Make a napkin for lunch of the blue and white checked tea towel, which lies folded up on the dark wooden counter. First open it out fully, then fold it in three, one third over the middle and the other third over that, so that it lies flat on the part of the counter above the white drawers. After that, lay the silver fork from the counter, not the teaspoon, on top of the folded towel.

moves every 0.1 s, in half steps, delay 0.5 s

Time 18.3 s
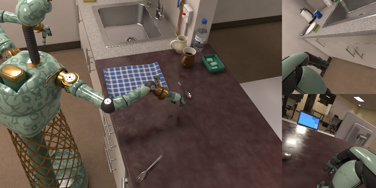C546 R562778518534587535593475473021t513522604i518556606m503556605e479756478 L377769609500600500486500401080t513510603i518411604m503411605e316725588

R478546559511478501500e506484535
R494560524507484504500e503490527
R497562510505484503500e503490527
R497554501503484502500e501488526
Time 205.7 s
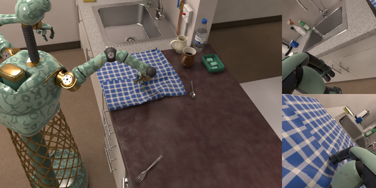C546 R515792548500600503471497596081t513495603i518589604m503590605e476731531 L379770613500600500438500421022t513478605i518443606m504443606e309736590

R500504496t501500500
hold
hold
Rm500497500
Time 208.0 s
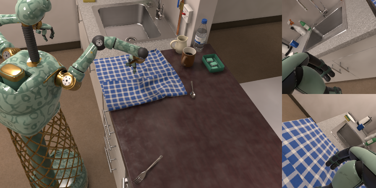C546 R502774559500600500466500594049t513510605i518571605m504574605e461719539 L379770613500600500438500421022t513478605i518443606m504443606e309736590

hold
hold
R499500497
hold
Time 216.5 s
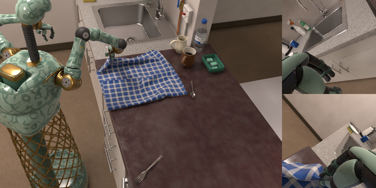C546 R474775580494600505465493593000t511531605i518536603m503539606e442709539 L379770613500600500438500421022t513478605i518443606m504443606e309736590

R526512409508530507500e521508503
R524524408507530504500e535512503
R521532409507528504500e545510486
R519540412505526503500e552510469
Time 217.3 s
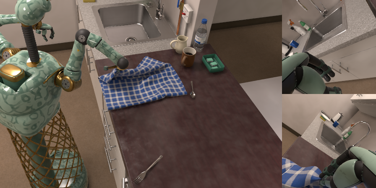C546 R485769544492597522506478597000t511531605i518536603m503539606e449705527 L379770613500600500438500421022t513478605i518443606m504443606e309736590

R500506488
R497500498
hold
hold
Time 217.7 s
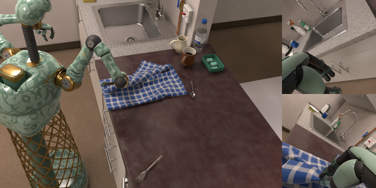C546 R488779528494596527521475594000t511531605i518536603m503539606e461709520 L379770613500600500438500421022t513478605i518443606m504443606e309736590

hold
hold
R497500498
hold
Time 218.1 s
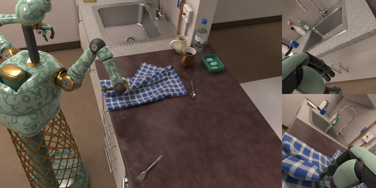C546 R489781525495596526523476594000t511531605i518536603m503539606e462709519 L379770613500600500438500421022t513478605i518443606m504443606e309736590

hold
hold
R499500497500492500500
R500500496500482500500
R500500496498474499500
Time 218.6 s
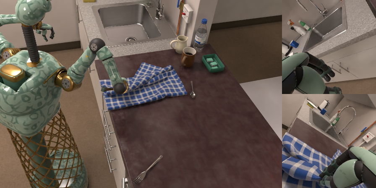C546 R489781525495597526523476594000t511531605i518536603m503539606e461709519 L379770613500600500438500421022t513478605i518443606m504443606e309736590

R501502494497468498500
R499502493497468496500
R499502493499468497500
R499500493499466497500
R498502495499466497500
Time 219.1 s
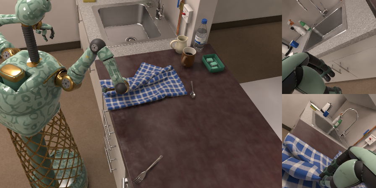C546 R489781525493597525514476596000t511531605i518536603m503539606e463710518 L379770613500600500438500421022t513478605i518443606m504443606e309736590

R498504495497468496500
R499504493498468495500
R499504493500466496500
R498506492500466496500
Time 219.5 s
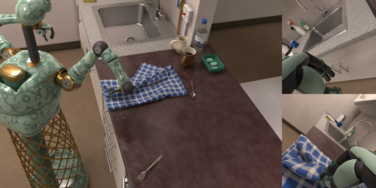C546 R489781523489597521488478597000t510531605i518536603m503539606e466713517 L379770613500600500438500421022t513478605i518443606m504443606e309736590

R498508492501468494500
R497508494501468494500
R497508494501468494500
R498510492501472494500
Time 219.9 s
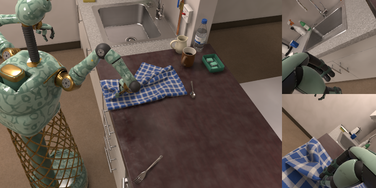C546 R489782522487598516463480591000t510531605i518536603m503539606e469715517 L379770613500600500438500421022t513478605i518443606m504443606e309736590

R497520489499482497500
R496528486
R496520491
hold
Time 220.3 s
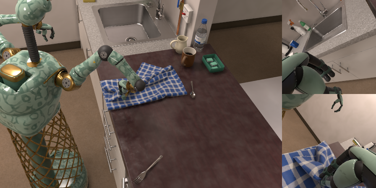C546 R489784521487598514440481578000t510531604i517536603m503539606e471717517 L379770613500600500438500421022t513478605i518443606m504443606e309736590

R498500499501500498500
hold
Rt508537479
Rt506527487i498489493m501493495
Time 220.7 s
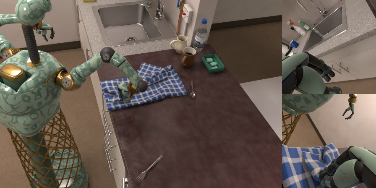C546 R489789518487598512432482571000t510532604i517535603m503539606e474720517 L379770613500600500438500421022t513478605i518443606m504443606e309736590

Rt504507497i500507501m500508500
Rt503491500i501520502m501516500
Rt504488500i500520502m502517500
Rt504485500i499520500m502514499
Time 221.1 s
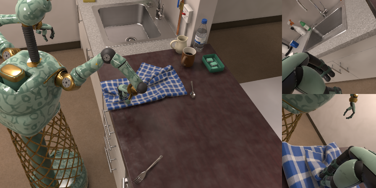C546 R489789518488598513432482571000t510532604i517535603m503540606e474720516 L379770613500600500438500421022t513478605i518443606m504443606e309736590

Rt501493500i499508500m501506499
Rt500498500i500502500m500501500
R497500498498500499500
R497500498496502495500i500498500
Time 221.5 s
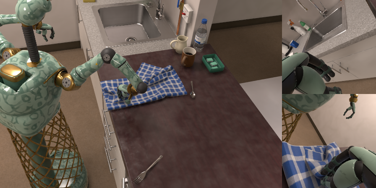C546 R489789518488598513432482571012t512527604i518551605m503553606e474720516 L379770613500600500438500421022t513478605i518443606m504443606e309736590

R497500498491502492500i500499500
R494500499490502490500t500504500i500498500m500499500
R493502501490504490500t500509498i500496499m500497499
R496502500490504490500t501513497i500492498m500496498e483488514
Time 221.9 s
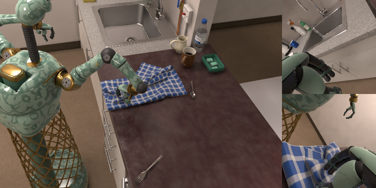C546 R489789518488599512432483571026t513520604i518559605m504558605e473720517 L379770613500600500438500421022t513478605i518443606m504443606e309736590

R497500498490502490500t501509498i500494499m500496499
R494500499489502491500t500502500i500499500m500499500
R496502500487504490500t499497501m500500501
R497502498488504489500t499489502i500506501m500504501
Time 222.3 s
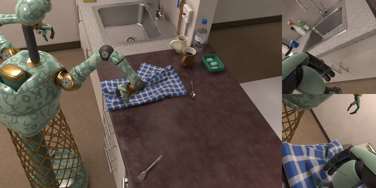C546 R489789518495600505433493574021t513524604i518556605m504557605e470717520 L379770613500600500438500421022t513478605i518443606m504443606e309736590

R495502497490504490500
R493500487492502493500i500504501
R494500474496500495500t500497501
R495494460
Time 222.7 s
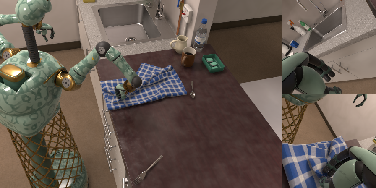C546 R489790518502600496434505575010t514530603i518552604m504554604e467715524 L379770613500600500438500421022t513478605i518443606m504443606e309736590

R496486454t500496500i500504500m500504500
R502474460500504500500t500495500i500506500m500505500
R510464474503508504500i500505500m500505500
R522456498508516507500
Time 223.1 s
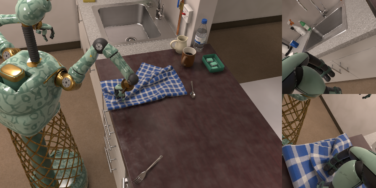C546 R488790515508599490436513576024t513521604i518557605m504558605e464714525 L379770613500600500438500421022t513478605i518443606m504443606e309736590

R530452519511526509500
R534452530514530508500
R533458535512532507500
R529472539507536504500
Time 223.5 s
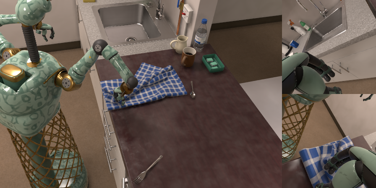C546 R489784507507599491438512578033t513517604i518562605m504562605e465712521 L379770613500600500438500421022t513478605i518443606m504443606e309736590

R522486542503536499500
R520490546501536498500e488496521
R520490546501538498500
R520490546501538498500
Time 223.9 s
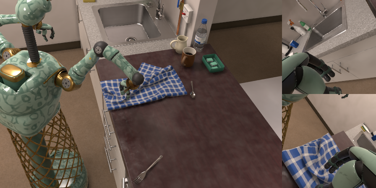C546 R496774513500600499456501590034t513516604i518563605m504563605e466713518 L379770613500600500438500421022t513478605i518443606m504443606e309736590

R521492544503536499500
R521492544503536499500
R521490544501536498500
R521490544500536500500
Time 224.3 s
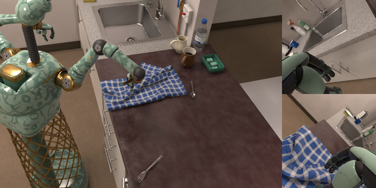C546 R502772523499600499484501599034t513516604i518563605m504563605e464712523 L379770613500600500438500421022t513478605i518443606m504443606e309736590

R521490544500536500500
R520492541501534498500
R517492535501530498500
R508496518501518498500
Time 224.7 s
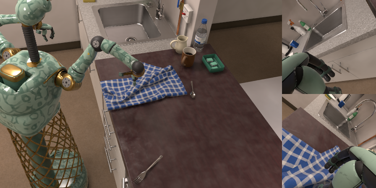C546 R507770533499600500512500599034t513516604i518563605m504563605e460713530 L379770613500600500438500421022t513478605i518443606m504443606e309736590

R502498505
hold
hold
hold
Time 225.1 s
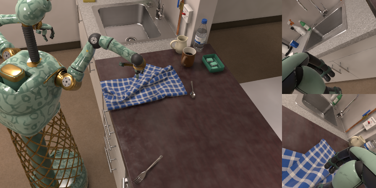C546 R512768543499600499537501593034t513516604i518563605m504563605e457715537 L379770613500600500438500421022t513478605i518443606m504443606e309736590

hold
R501504514500510500500t500496500i500504500m500503500
R504508534500520500500
R504510550500528500500i500503500
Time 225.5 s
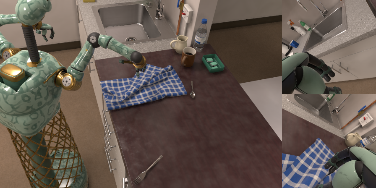C546 R513767544500600500539500592034t513516604i518563605m504563605e457715538 L379770613500600500438500421022t513478605i518443606m504443606e309736590

R505510560500532500500
R507510566501534498500
R507512566501536498500
R508512564501536498500
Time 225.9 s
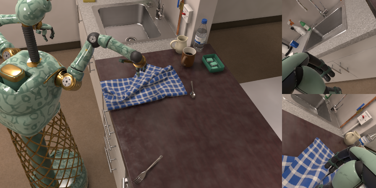C546 R514768547499600500546500589039t512514604i518566605m503565605e455716540 L379770613500600500438500421022t513478605i518443606m504443606e309736590

R508512564503536499500
R510516565502536501500
R510524563500536500500
R511538566502534497500
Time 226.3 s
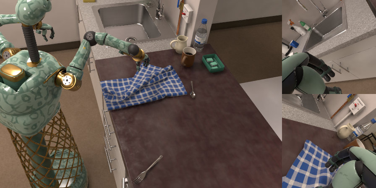C546 R515771562499600499568501573041t512512604i518566605m503566605e449722550 L379770613500600500438500421022t513478605i518443606m504443606e309736590

R511548566503532495500
R510544552505526496500
R508534534504520497500e515572515
R503520515e510562510
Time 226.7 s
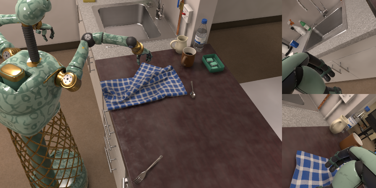C546 R518775577499600499586501552041t512512604i518566605m503566605e446731557 L379770613500600500438500421022t513478605i518443606m504443606e309736590

R498510503
hold
hold
hold
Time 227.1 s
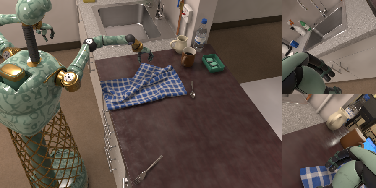C546 R520784589502600501594498533042t512512604i518566605m503566605e447744561 L379770613500600500438500421022t513478605i518443606m504443606e309736590

hold
hold
R501502494
hold
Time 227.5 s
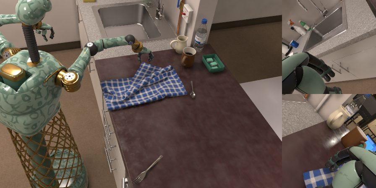C546 R520785590502600501595498532042t512512604i518566605m503566605e447747562 L379770613500600500438500421022t513478605i518443606m504443606e309736590

R500500496
hold
hold
R500520496t500501500i500499500m500499500
R501538494
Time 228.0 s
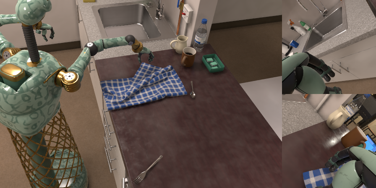C546 R521785590502600501595498532042t512512604i518566605m503566605e447747562 L379770613500600500438500421022t513478605i518443606m504443606e309736590

R500538496
R500528496
R498516495
hold
hold
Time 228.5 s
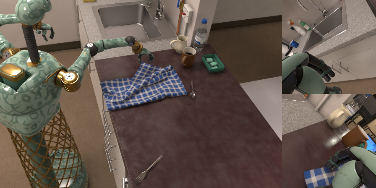C546 R521789590502600501595498532040t512513604i518566605m504566605e447749562 L379770613500600500438500421022t513478605i518443606m504443606e309736590

hold
Rt500503500i500496500m500496500
Ri500495500m500495500
Rt500504500i500495500m500495500
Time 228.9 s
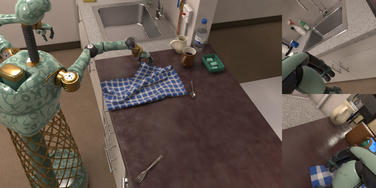C546 R520792590502600501595498532038t513515604i518566605m504565605e447751562 L378770613500600500438500421022t513478605i518443606m504443606e309736590

Ri500495500m500495500
Rt500504500i500495500m500495500
Ri500495500m500495500
Rt500499500i500495500m500495500
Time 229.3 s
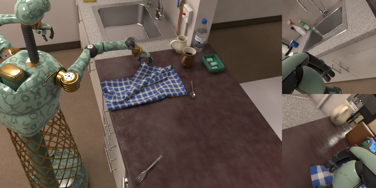C546 R520792590502600501595498532035t513515604i518563605m504563605e447751562 L378770613500600500438500421022t513478605i518443606m504443606e309736590

Rt500499500i500495500m500495500
Ri500495500m500495500
Ri500495500m500495500
Ri500494500m500495500
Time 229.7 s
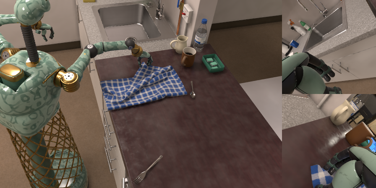C546 R520792590502600501595498532028t513516604i518557605m504557605e447751562 L378770613500600500438500421022t513478605i518443606m504443606e309736590

Ri500494500m500495500
Ri500494500m500495500
Ri500494500m500495500
Ri500494499m500495500
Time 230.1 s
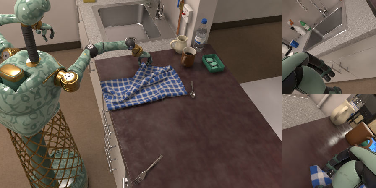C546 R521792590502600501595498532024t513515604i518551606m504551605e447751562 L379770613500600500438500421022t513478605i518443606m504443606e309736590

Ri500493498m500495500
Rm500495500
Rt500503500i500499500m500499500
Rt501518497i499493497m500497498
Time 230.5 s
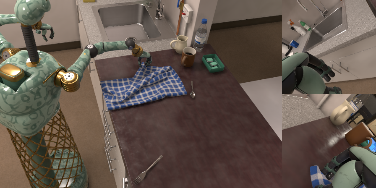C546 R521792590502600501595498532018t513514604i518545606m504546605e447751562 L378770613500600500438500421022t513478605i518443606m504443606e309736590

Rt503532490i498484491m501492495
Rt504540483i497478486m501488493
Ri497480487m502488494
Rt504534484i497479486
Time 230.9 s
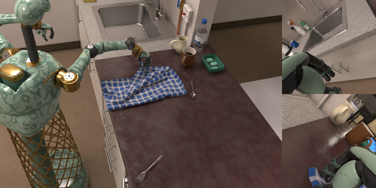C546 R521792590502600501595498532012t513515604i518539604m504540605e447751562 L378770613500600500438500421022t513478605i518443606m504443606e309736590

Rt504534483m502488493
Rt504536482
hold
hold
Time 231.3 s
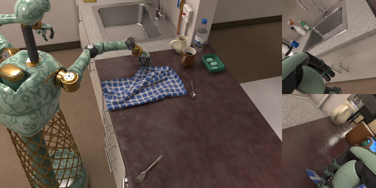C546 R521792590502600501595498532000t513525603i517536603m503537604e447751562 L378770613500600500438500421022t513478605i518443606m504443606e309736590

hold
R503486495t504536482
R505466487501500498500
R515454469507500492500i496478485
R521448454513500489500
R524454449513498489500
R521466454510498490500t504536481
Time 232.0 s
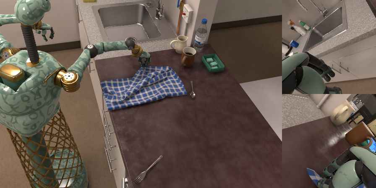C546 R521792590502600501595498532000t513525603i517537604m503537604e447750562 L378770613500600500438500421022t513478605i518443606m504443606e309736590

R513482473506500494500
R506496490
hold
hold
